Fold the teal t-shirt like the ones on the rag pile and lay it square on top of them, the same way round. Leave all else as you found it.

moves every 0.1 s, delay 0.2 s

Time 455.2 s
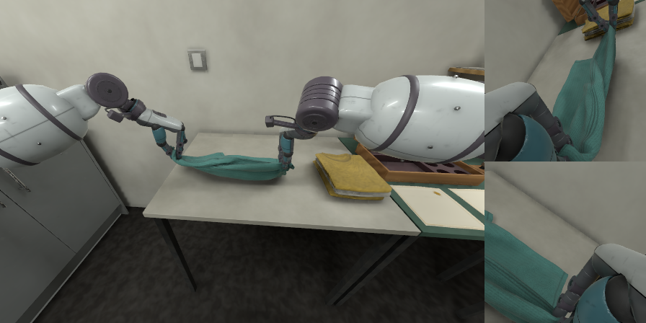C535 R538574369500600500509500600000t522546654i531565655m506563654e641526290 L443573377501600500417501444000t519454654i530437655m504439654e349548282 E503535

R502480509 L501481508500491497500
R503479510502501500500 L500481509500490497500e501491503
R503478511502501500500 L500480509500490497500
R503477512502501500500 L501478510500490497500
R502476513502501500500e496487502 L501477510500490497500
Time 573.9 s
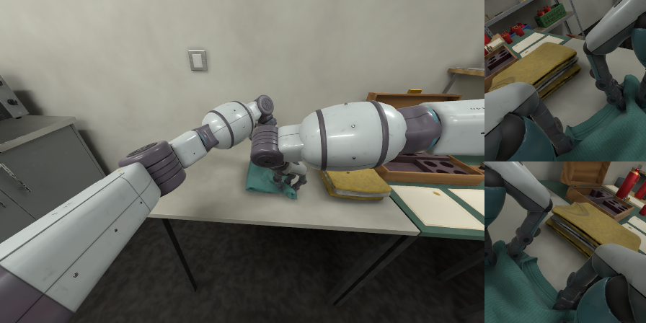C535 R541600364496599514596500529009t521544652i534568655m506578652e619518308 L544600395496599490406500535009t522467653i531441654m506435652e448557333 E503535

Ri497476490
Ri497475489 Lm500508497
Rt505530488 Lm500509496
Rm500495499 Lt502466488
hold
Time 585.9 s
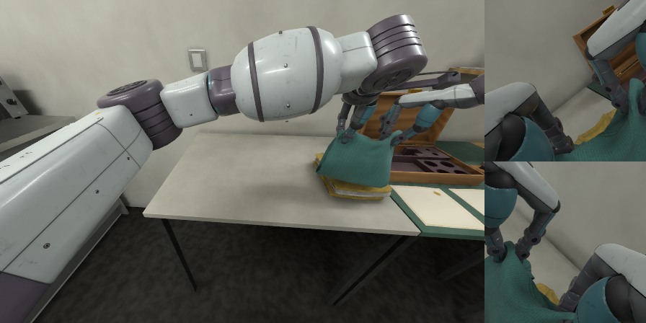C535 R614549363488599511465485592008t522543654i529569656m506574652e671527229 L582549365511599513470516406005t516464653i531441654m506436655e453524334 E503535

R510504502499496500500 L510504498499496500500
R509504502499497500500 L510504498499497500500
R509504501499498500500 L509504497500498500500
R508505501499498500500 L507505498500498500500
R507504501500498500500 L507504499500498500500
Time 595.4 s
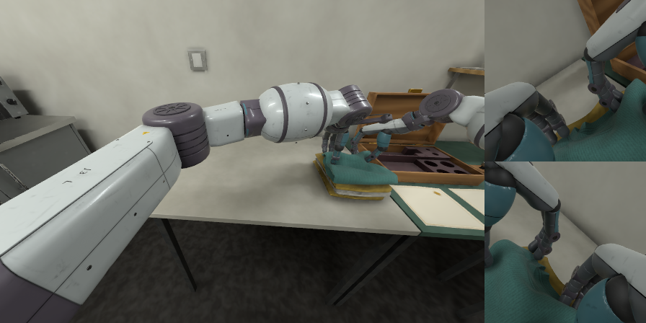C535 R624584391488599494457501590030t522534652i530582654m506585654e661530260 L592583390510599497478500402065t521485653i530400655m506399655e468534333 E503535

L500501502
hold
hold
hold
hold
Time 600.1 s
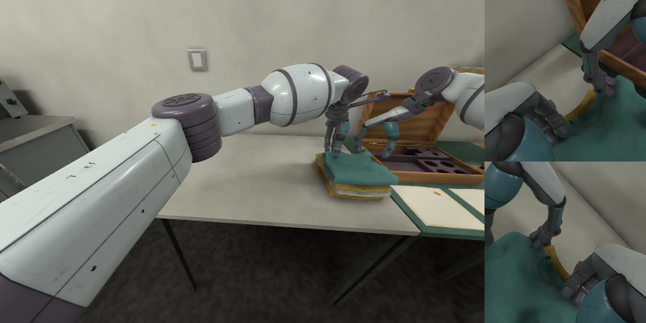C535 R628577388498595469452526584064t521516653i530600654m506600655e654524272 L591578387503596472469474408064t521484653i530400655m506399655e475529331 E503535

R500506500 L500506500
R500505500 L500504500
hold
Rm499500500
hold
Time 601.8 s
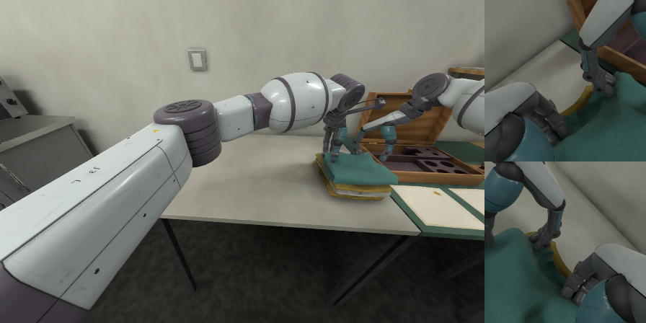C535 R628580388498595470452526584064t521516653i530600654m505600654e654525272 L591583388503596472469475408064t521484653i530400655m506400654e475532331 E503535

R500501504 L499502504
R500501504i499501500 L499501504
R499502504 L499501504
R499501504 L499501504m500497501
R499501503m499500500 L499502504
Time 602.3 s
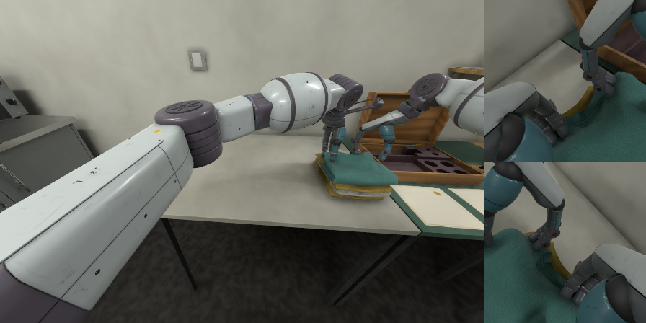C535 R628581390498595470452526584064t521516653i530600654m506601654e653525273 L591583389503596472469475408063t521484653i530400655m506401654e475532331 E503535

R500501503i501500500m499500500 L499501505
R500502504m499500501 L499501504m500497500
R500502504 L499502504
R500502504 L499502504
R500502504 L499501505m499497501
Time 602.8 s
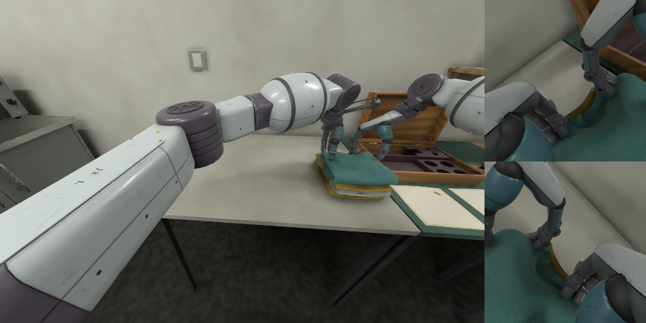C535 R628581392498595470452526584064t521516653i530600654m506600654e652525275 L590583391503596472469475408064t521484653i530400655m506401654e476532331 E503535

R500503504m500502500 L500501505m499496501
R500502504 L500502504
R500502504m500503500 L500502504
R499502504m500504501 L499502504
R499502504 L499502504m500496501
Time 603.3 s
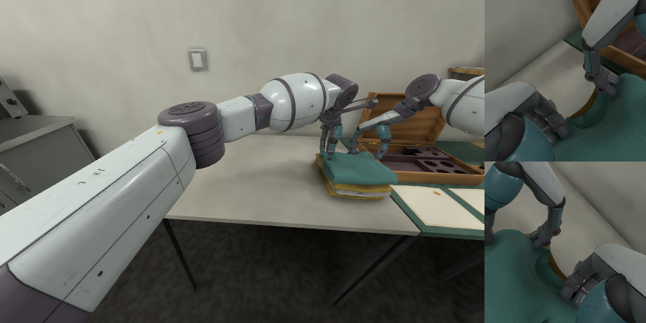C535 R628582393498595470452526584064t521516653i530600654m506599654e651525277 L590583393503596472469475408064t521484653i530400655m506400654e477533331 E503535

Rm500504501 L500502504
R500502502
Rm499504501
hold
Rm499505501 Lm500495501
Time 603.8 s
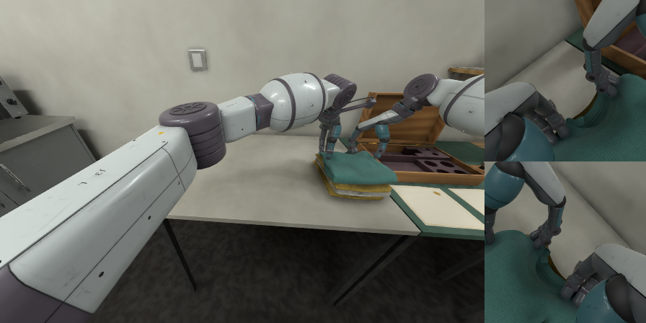C535 R628582394498595470452526584064t521516653i530600654m506599654e650525278 L590583395503596472469475408064t521484653i530400655m506400654e478533331 E503535

R500501501 L500501500
R500499501 L500499500
R500496501 L500497501
R500494500m500503500 L501494501
R500491500 L501491500
R500489500m501498499 L501489499m500501500
R500488500m501497499 L500488499m500503500
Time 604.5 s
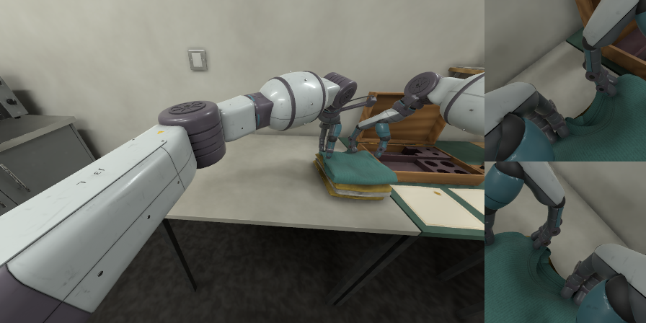C535 R627580394498595470452526584066t521516653i530600654m505604655e650525278 L589582395503596472469474408066t521484653i530400655m506396655e477532331 E503535

R500488500m500497500 L500487499m500504499
R501487500m500498500 L500487500
R501485499501500500500 L500485499501500499500e496489500
R501484497503500501500 L499484497502500499500e491483500
R501484494503501502500 L498481494504499499500e488477501
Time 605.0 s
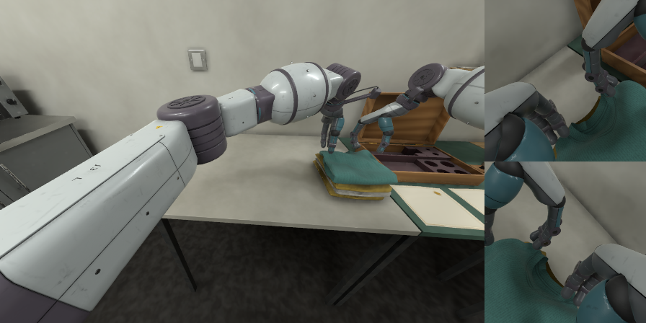C535 R627574394498595470452526584065t521516653i530600654m506601655e650523278 L590576394503596472469474408064t521484653i530400655m506399654e478529330 E503535

R500483491503501502500 L499482492504499499500e489481501
R501484489503501502500 L499482490503499499500e489486501
R501483489504500502500 L498482490503500499500e489487501
R501485489503500502500 L498481489503500499500
R501485488503501502500e509495483 L497482489503499499500
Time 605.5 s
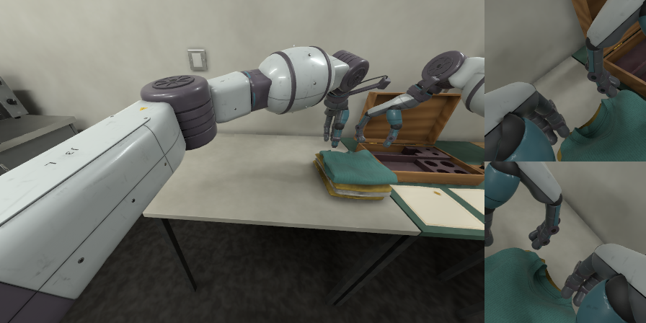C535 R628566391496597475452520586065t521516653i530600654m506601654e653521273 L589567392505597478470480407064t521484653i530400655m506400654e473520331 E503535

R501486488 L498484489502499499500
R502487490502500501500 L498486491502500499500
R500493494 L499493494
hold
hold
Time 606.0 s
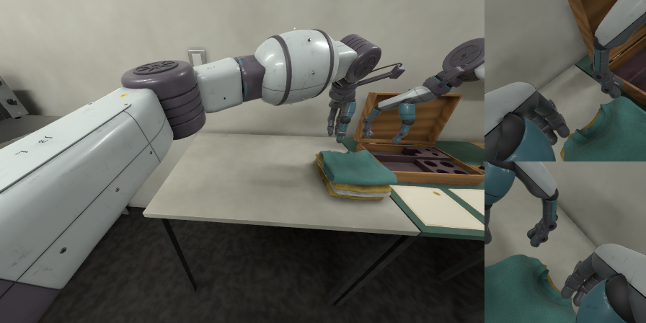C535 R628559386493598480453515587065t521516653i530600654m506601654e658520265 L588559387507598483470486406064t521484653i530400655m506400654e468515331 E503535

L501500501
hold
R500502499 L501501498
R501505499499500500500 L502504495499500501500
R501508498499500499500 L504508493497500501500
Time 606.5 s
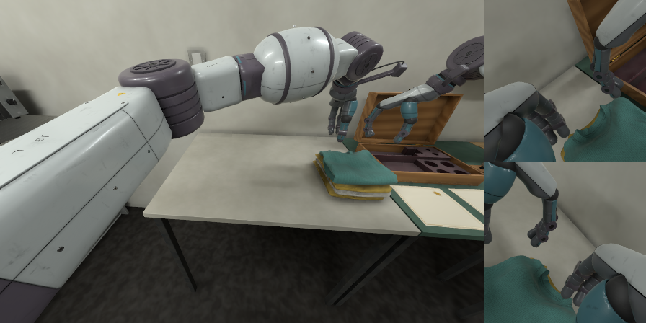C535 R628558385493598480452514587065t521516653i530600654m506601654e658520264 L588558386507598483470486406064t521484653i530400655m506400654e467515331 E503535

R501510498498500499500 L506509492497500501500
R501511498498500498500 L505510492497500502500
R500510498498500498500 L505509492497501502500
R500510498498500498500 L505510492496501502500
R501511498498500499500 L506510492496501502500
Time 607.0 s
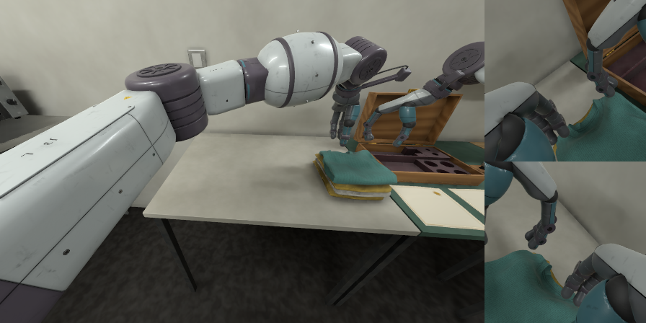C535 R629562385494597478453517586065t521516653i530600654m506601654e658521264 L590562383506598479470482406064t521484653i530400655m506400654e469517331 E503535

R501511499498499499500 L505510493496500502500
R501511499497499498500 L504510495496500502500
R500510499497500498500 L504511495496500502500
R499510499497500498500 L503511496496501502500
R500510500e499499503 L502510498496501502500
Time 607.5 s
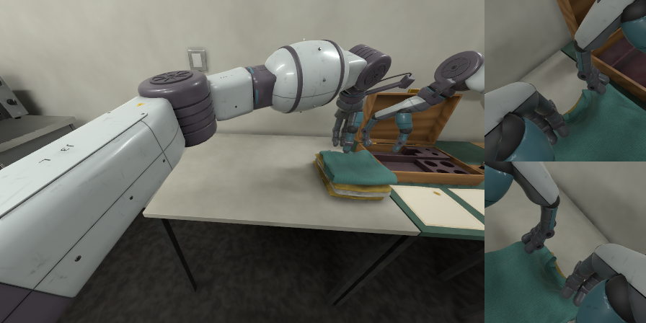C535 R629568384497596474452522585065t521516653i530600654m506601654e657522265 L592567379502596473470474408064t521484653i530400655m506400654e474519330 E503535

R500510500e500499502 L501509500
R500509500 L501509501499500501500
R499509500 L500509501e502500500
R500508501 L500508502
R500508501 L500508502
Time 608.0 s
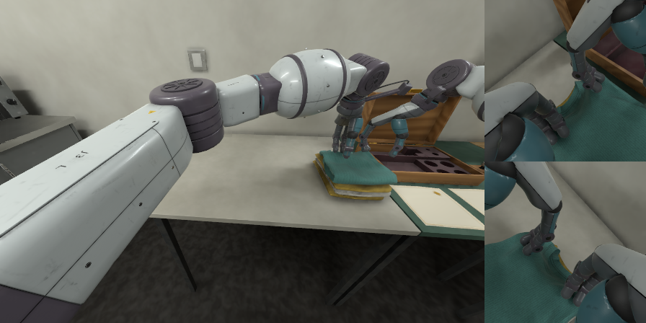C535 R629572383499596471453525584065t521516653i530600654m506601654e657522266 L593572377499595468470469410064t521484653i530400655m506400654e477522330 E503535

R500507501 L500508502
R500506501 L500506501
R500506501 L500506501
R500505501 L500505502
R500505501 L500505502
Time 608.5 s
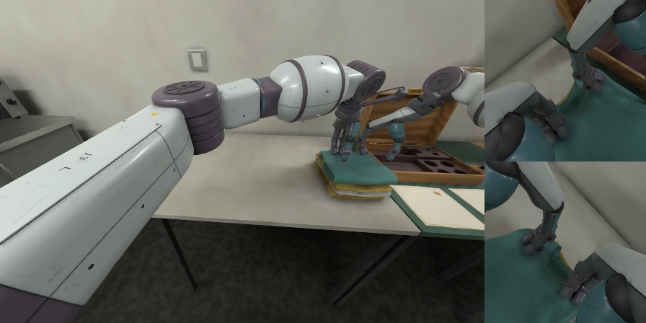C535 R629576384499596471453525584064t521516653i530600654m506600654e657524266 L593575378499595468470469410064t521484653i530400655m506400654e477523330 E503535

R500505501 L500505502
R500505501 L500505502
R500504500 L500504502
R501503500499500499500 L500503502m500500501
R501503500
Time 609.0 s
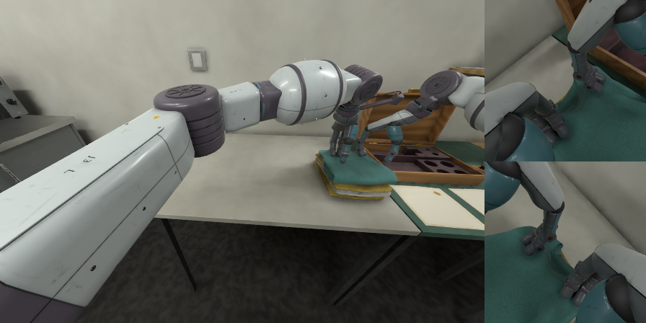C535 R629578384499596471453525585064t521516653i530600654m506600654e657525267 L593578379499595468470469410064t521484653i530400655m506400654e478525330 E503535

R500503501 L500501502
R500503501500500500500
Ri499499500 L500501501m500499500
hold
Rm500502501
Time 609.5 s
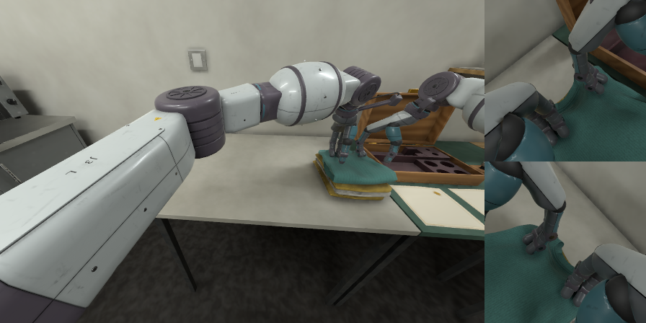C535 R629579384500596471453525584064t521516653i530600654m506600654e657525267 L593579380499595468470469410064t521484653i530400655m506401655e478525330 E503535

hold
Rm499502501
Ri500501501 Lm499498500
L500502501
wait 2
Ri500500499 Lm500499500
hold
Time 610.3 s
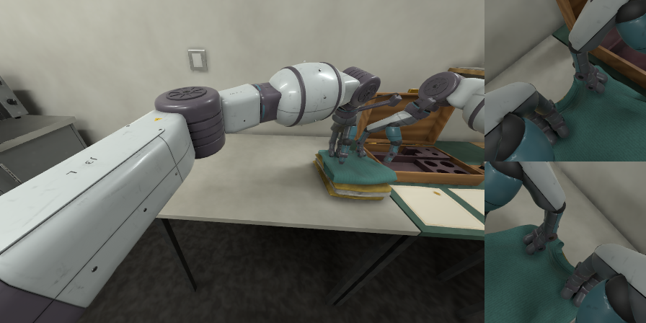C535 R629579384500596471453525584064t521516653i529600655m505600655e657525267 L593579380499595468470469410064t521484653i530400655m505400654e478526330 E503535

Rm500502500
R501500500i501501500 L500498500
R501497500 L500496500
R500494500 L500494501
R500492500 L500492501
R500490500 L500490500
R500489500 L500488499
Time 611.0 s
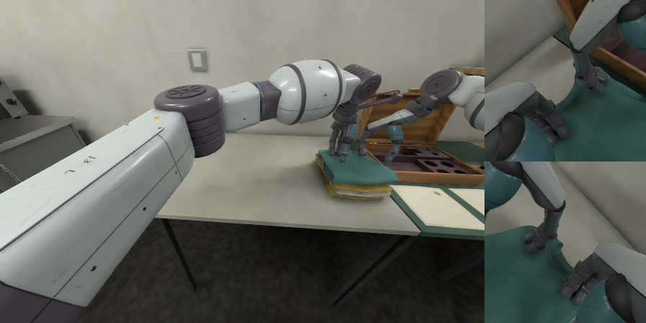C535 R629577384500596471453525584065t521516653i530600655m506601654e657525267 L593577380499595468470469410064t521484653i530400655m505399654e478525330 E503535

R500487500i499500500m500499500e499493501 L500487499m500501500
R500485500e499492501 L500486500
R500483499501500501500e500493498 L499484500502500499500
R500483498502500502500 L498482499504499498500
R501481496503501502500 L496480499505499497500
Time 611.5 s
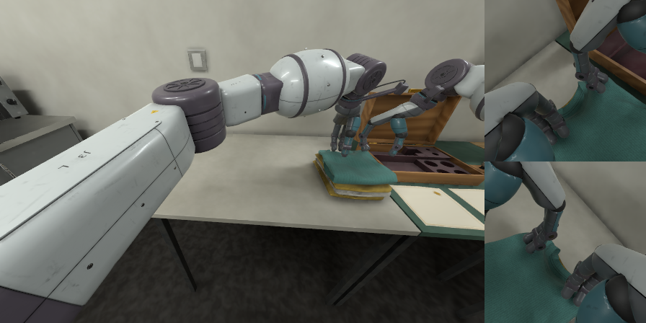C535 R629571384500596471453525584065t521516653i530600655m506601655e656522267 L593571380499595468470469410064t521484653i530400655m505400654e478522330 E503535

R500479494503501502500 L495479498505499497500e486488502
R500478492503500502500 L492479499505500497500e483486502
R501478492503500502500 L492478499505500497500
R501478492503500502500 L491478499504500498500
R500479492502501502500 L492479499504499498500
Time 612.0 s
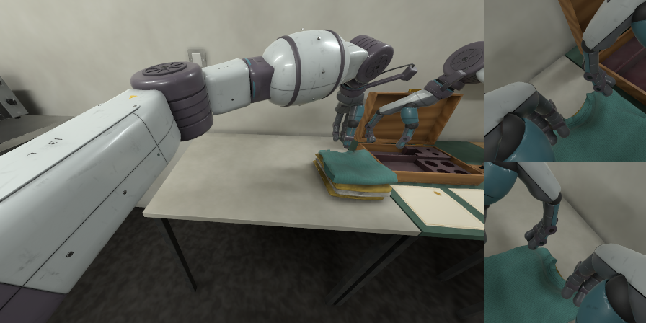C535 R629561381496597476452519586065t521516653i529600655m506601655e658520263 L590560380504597477470479407064t521484653i530400655m505400654e472516330 E503535

R501481492501501502500e504495489 L492481499504499498500
R501483493501500502500e503495491 L493484500503500498500
R500489496501500501500e502497494 L495489499
R500498498e501501497 L497498500500500500500
Re500500499
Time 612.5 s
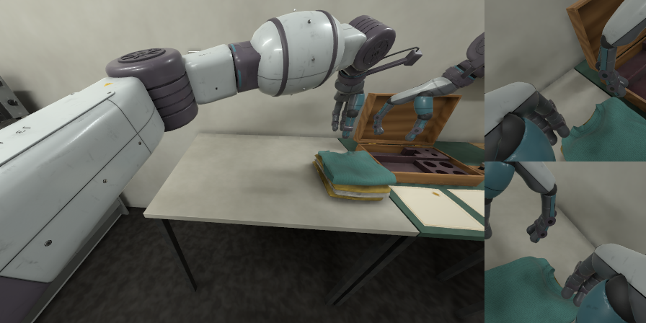C535 R629552378493598480452514587065t521516653i529600655m506601655e661519259 L587552380508598483470486406064t521484653i530400655m505400654e464511331 E503535

L501501501
hold
hold
hold
hold
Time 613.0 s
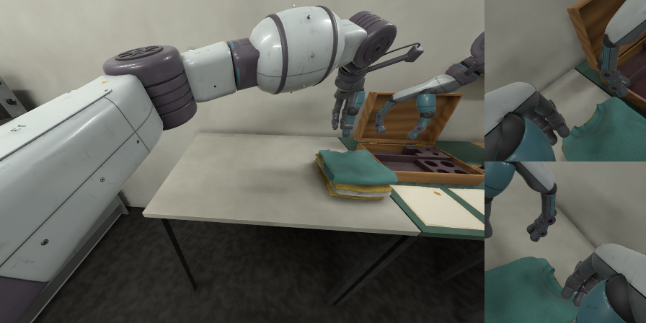C535 R629551378493598480453515587065t521516653i529600655m506601655e661518258 L587550380508598483470486406064t521484653i530400655m505400654e464510331 E503535

L500500500
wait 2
R501498494501500500500t500498500i500502500m500502500 L495497494501500500500t501502500i500498500m500498500
R501496488502501500500t500495500i500505500m500505500 L491495489502500500500t501505500i500495500m500495500
R502493483503502501500t500491500i500508500m500508500 L487493486503499500500t500509500i500491500m500491500
R502492481503502501500t500489500i500510500m500510500 L487493484503499500500t500511500i500489500m500489500
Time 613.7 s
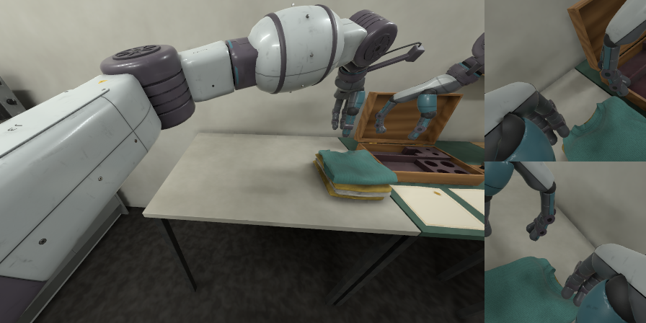C535 R629551376493598480453514587066t521515653i529601655m506601655e661519257 L585550378508598484470487406066t521485653i530399655m505399654e463510330 E503535

R504493480503502501500t501488500i500511500m500511500 L485493483503500500500t500512500i500489500m500489500e478490499
R503493479503502500500t501490500i500510500m500510500e509503475 L485493482503500500500t500510500i500490500m500490500
R503492478504503501500e510502471 L483492482503500500500
R502490477504503501500t500497500 L482491480503500500500
R503490476504503501500 L482490479503500500500
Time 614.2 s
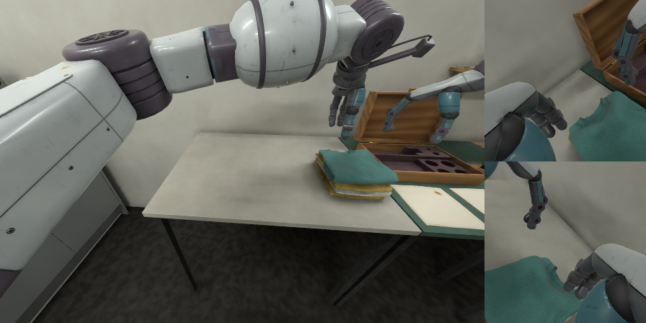C535 R631547368492599486456509589094t521501653i530615655m505615655e666520245 L579546371508599490471492405094t521499653i530385655m505385655e453506331 E503535

R503493475503502500500 L481493479503500501500
R504491476504502501500 L482492480503500501500
R503492476504503501500 L482492480503499500500
R504491476504503501500 L482491480503499500500
R503491476503503501500 L482491480503500500500
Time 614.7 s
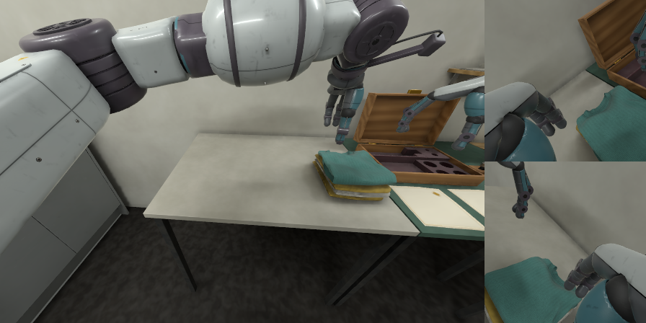C535 R632543355490599495461501592100t521498653i530618655m505618655e670525231 L569543361509600497471499404100t521502653i530382655m505382655e442502330 E503535

R503491477503502501500 L483491481503500500500
R503492479503502501500 L484493482503500501500
R503492480503502500500 L485493483503500501500
R503493481503502500500 L486493484502500501500e488489494
R502494483502502500500 L487494485502500500500
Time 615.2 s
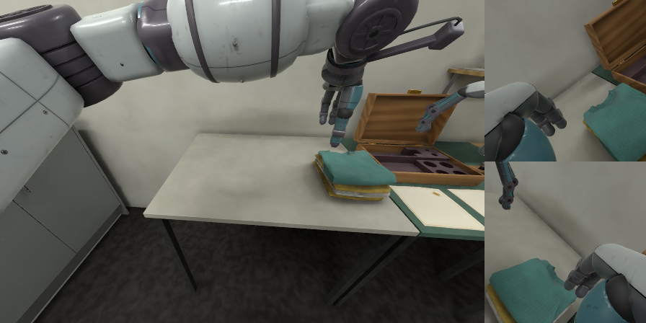C535 R634539344489599502465495594100t521498653i530618655m505618655e672529218 L560539352509600503472506404100t521502653i530382655m505382655e432499328 E503535

R502495485502502501500 L489495488502499500500
R501497492 L494496493
hold
L500501500
hold
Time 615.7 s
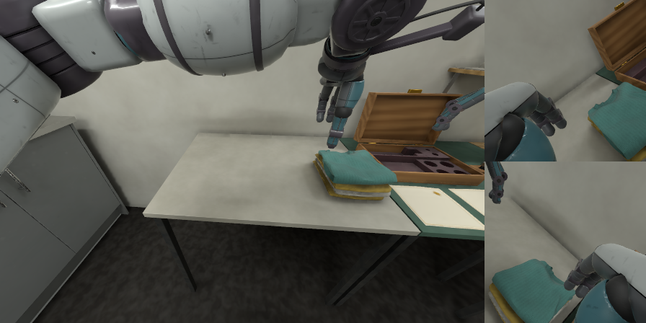C535 R635535337489599506468491594100t521498653i530618655m505618655e673532209 L555535346509599507473509404100t521502653i530382655m505382655e427495326 E503535

R500500500
hold
hold
hold
hold
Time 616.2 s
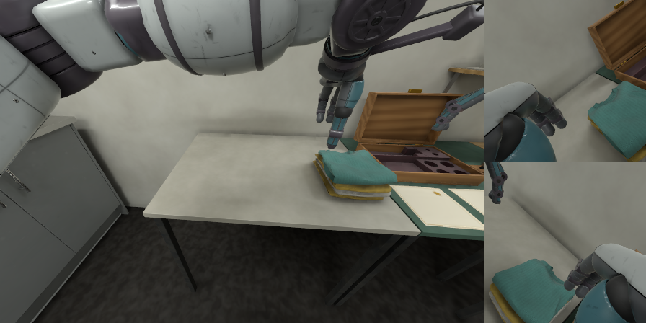C535 R635535337489599506468491594100t521498653i530618655m505618655e673532209 L555535346509599507473509404100t521502653i530382655m505382655e427495326 E503535

hold
hold
hold
hold
hold
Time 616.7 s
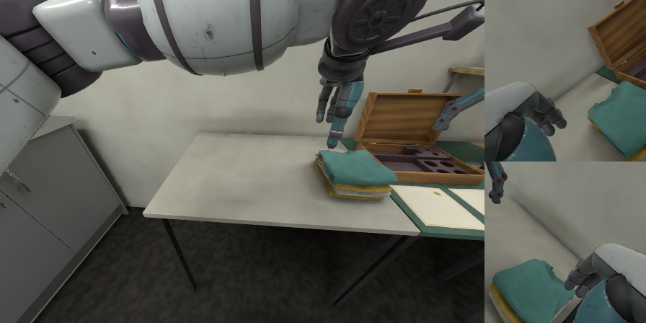C535 R635535337489599506468491594100t521498653i530618655m505618655e673532209 L555535346509599507473509404100t521502653i530382655m505382655e427495326 E503535

hold
hold
hold
hold
hold
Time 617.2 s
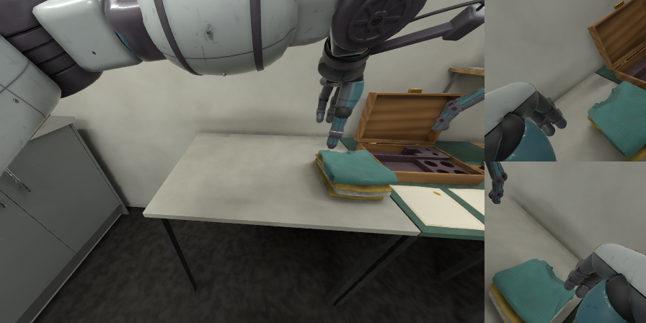C535 R635535337489599506468491594100t521498653i530618655m505618655e673532209 L555535346509599507473509404100t521502653i530382655m505382655e427495326 E503535

done
